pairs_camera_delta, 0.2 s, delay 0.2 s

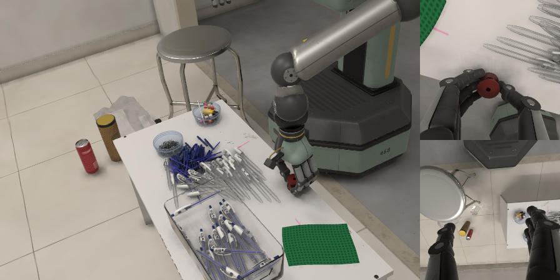R 4 -466 1397, 14 78 61, 42 51 -75, 126, tips 0 -75 145, 23 74 147, 0 74 147, -23 74 147. L 213 102 1113, 15 78 61, -64 -39 66, 24, tips 0 20 145, 23 -18 147, 0 -21 147, -23 -20 146. Camera 1209, -14 -78 -61

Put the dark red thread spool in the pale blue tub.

R: rotation rx=+0.0 ry=+0.0 rz=-0.1 | L: grip=+2 thumb thumb_x=+0 thumb_y=+1 thumb_z=+0 index index_x=+0 index_y=+8 index_z=+0 middle middle_x=+0 middle_y=-1 middle_z=+0 ring ring_x=+0 ring_y=+6 ring_z=+0
